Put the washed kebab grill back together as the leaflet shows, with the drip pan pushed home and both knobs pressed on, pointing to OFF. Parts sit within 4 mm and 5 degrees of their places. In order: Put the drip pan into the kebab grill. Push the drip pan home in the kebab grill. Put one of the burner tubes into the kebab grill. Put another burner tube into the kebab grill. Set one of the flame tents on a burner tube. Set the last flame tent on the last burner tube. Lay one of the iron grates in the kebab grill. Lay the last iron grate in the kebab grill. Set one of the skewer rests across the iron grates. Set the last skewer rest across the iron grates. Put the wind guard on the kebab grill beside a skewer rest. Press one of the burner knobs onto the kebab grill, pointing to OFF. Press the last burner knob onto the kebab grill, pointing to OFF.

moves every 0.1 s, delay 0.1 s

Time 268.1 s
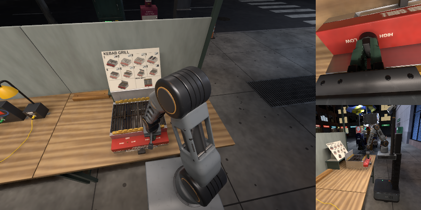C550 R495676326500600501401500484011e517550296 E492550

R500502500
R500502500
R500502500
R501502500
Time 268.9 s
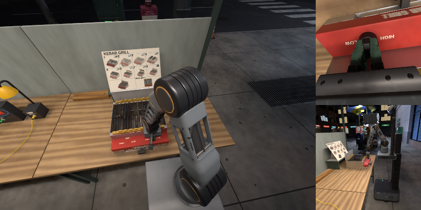C550 R495678326500600500401500484011e516551297 E492550

R500502501
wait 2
R501503501
hold
R501504501
R501505501
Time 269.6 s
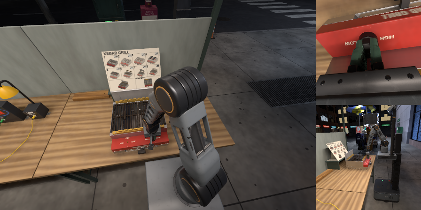C550 R495678327500600500401500484011e516551298 E492550

hold
hold
hold
hold
hold
R501504501
R501503501
R501502501
R501501501
R501500501
R501499501
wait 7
R500500500
hold
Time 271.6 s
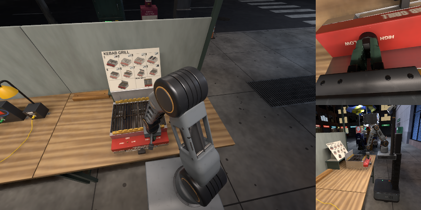C550 R495678326500600500401500484011e516551297 E492550

hold
hold
R501500500500500500525
hold
hold
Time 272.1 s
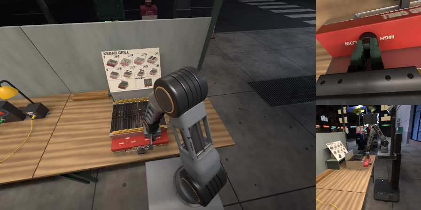C550 R495678326500600500401500484011e516551297 E492550

hold
hold
hold
hold
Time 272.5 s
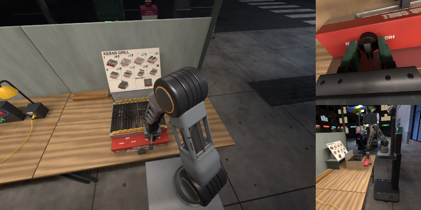C550 R495678326500600500401500484036e516551297 E492550

hold
R500496501
R500492501
R500486500
R501480499
R501473500
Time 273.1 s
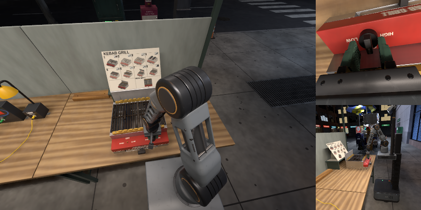C550 R495675326500600500401500484036e518550295 E492550

R501467502
R504466505500498500500
R508469510500496500500
R514476517499493500500
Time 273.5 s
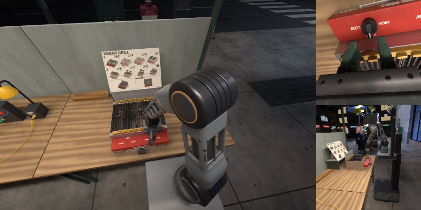C550 R496662327500600501401500483036e525544285 E492550

R519483523499490500500
R522491527500488500500
R524497527500488499500
R523499527500488499500
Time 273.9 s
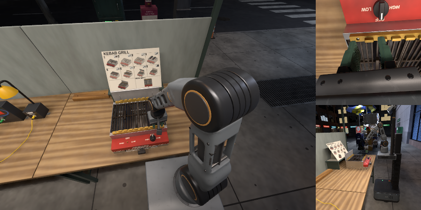C550 R502654335499600500404499472036e530543284 E492550

R522499528501488500500
R522499527501488500500
R523499526500488499500
R524500528500488499500
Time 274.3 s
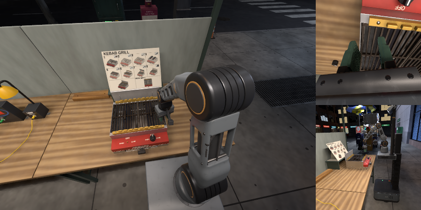C550 R513653348499600500411499454036e532544290 E492550

R524501529500488500500
R523501529500488500500
R522502529501488500500
R520505529501489499500
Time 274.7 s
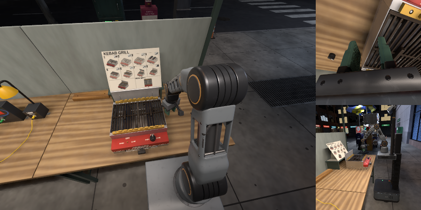C550 R522653358499600499420499440036e535548298 E492550

R519507529500489499500
R517510529500490500500
R515512530501490500500
R514514531501490500500
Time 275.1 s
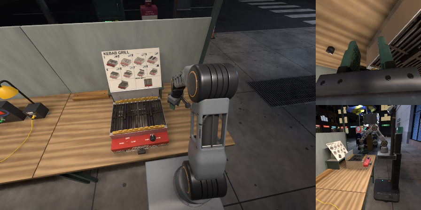C550 R532656372500600499432499426036e537553307 E492550

R514515531500491500500
R513515531500491500500
R512515531501491500500
R512515531501491500500
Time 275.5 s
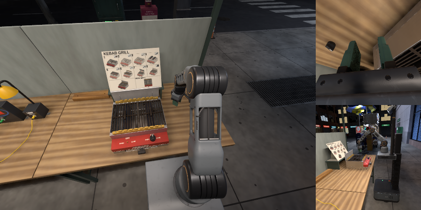C550 R537663386500600499444499417036e539562318 E492550

R512515530500491500500
R513515530501491500500
R513514530501491500500
R512514530501491500500
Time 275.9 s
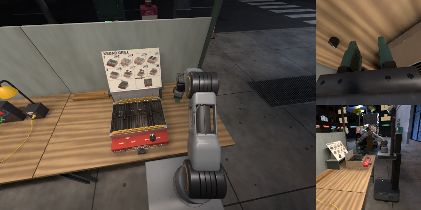C550 R542668397500600499454499411036e542573328 E492550

R511515529500492499500
R510513525500493499500
R508510520501494500500
R505506514501496500500
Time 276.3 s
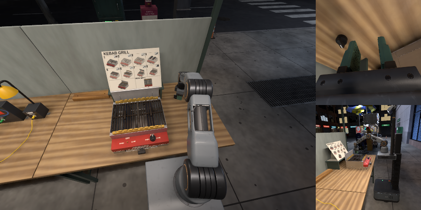C550 R548675411500600499467499406036e544587335 E492550

R503503508500497500500
R502501504
R501500501
hold
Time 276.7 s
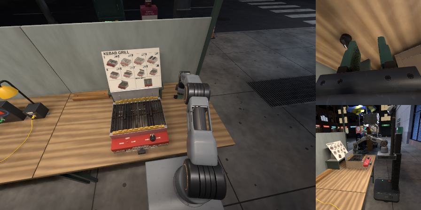C550 R549677415500600499472500404036e545593337 E492550

hold
B501500500
B510500500
B525500500
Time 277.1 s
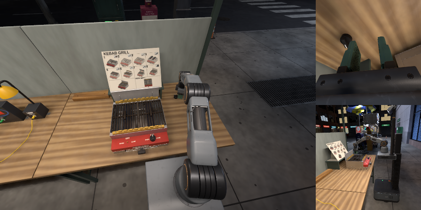C550 R549677415500600500471500404036e545593338 E492550

B540500500
R500502502500500500500 B546500499
R500500500 B545500499
B535500500
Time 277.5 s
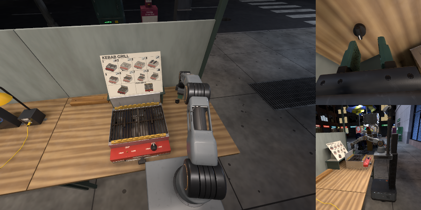C550 R549677415500600500471500404036e545593335 E492550

B520500500
hold
hold
hold
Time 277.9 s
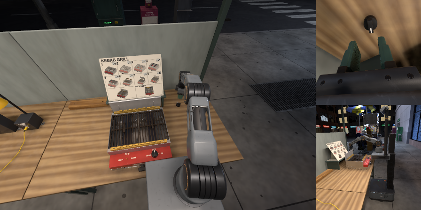C550 R549677415500600500471500404036e545593338 E492550

hold
R500502500
R500504500
R500510500
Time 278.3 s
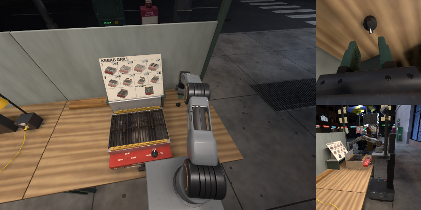C550 R549677415500600500471500404036e545593338 E492550

R499514500
R499519499
R500520499
R500521499
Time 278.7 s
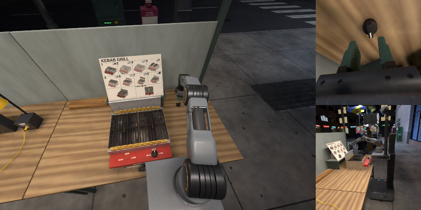C550 R549684415500600500471500404036e545596338 E492550

R499520500
R498521499
R499521500
R500519500
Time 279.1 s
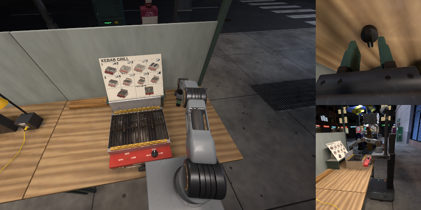C550 R549693414500600500471500404036e545602340 E492550

R500516500
R499511499
R499507499
hold
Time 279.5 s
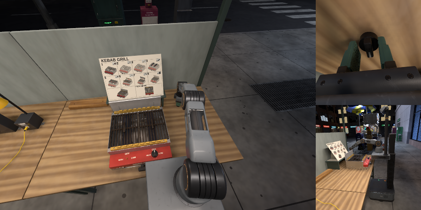C550 R549699414500600500471500404036e545607341 E492550

hold
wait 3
R500500500500500500464
hold
hold
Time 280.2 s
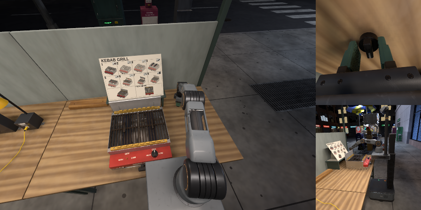C550 R548699414500600500471500404035e545607341 E492550

hold
hold
hold
hold
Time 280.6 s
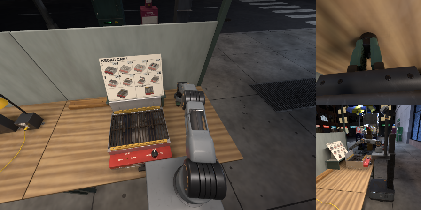C550 R548699414500600500471500404011e545607341 E492550

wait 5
R500497500
R500493499
R501487497500501500500
R501481495500502500500
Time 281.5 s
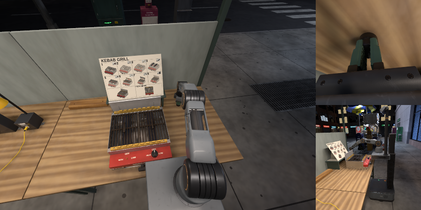C550 R548697414500600500471500404011e545606341 E492550

R501473494500502500500
R500468492499502500500
R499466489499503500500
R497467485500504500500
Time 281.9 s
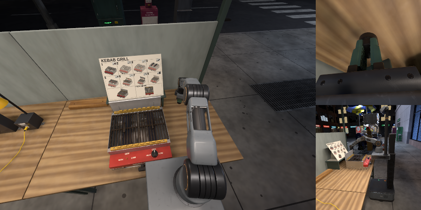C550 R549687412500600500469500405011e545595338 E492550

R495470481500506500500
R492474477499507500500
R490478475499507500500
R488480473499507500500
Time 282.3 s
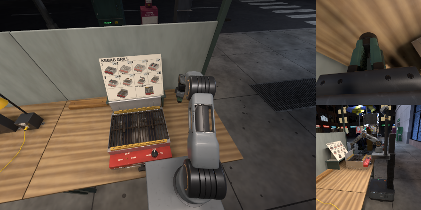C550 R546673402500600500460500408011e543580332 E492550

R488482471500508500500
R489484471500508500500
R489484471499508500500
R488484471499508501500
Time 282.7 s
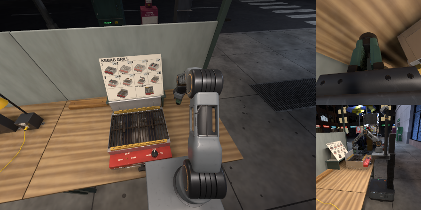C550 R541666390500600500450501414011e541567323 E492550

R487484471500508501500
R487484470500508500500
R487484470499509500500
R487484470499509500500
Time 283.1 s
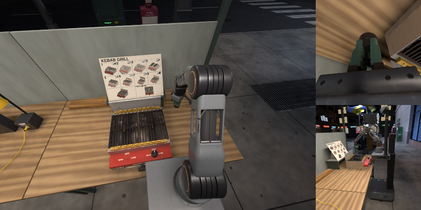C550 R536659378500600501439500420011e539557313 E492550

R485485470499508500500
R482487470500508500500
R480489471500508500500
R480491472499508500500
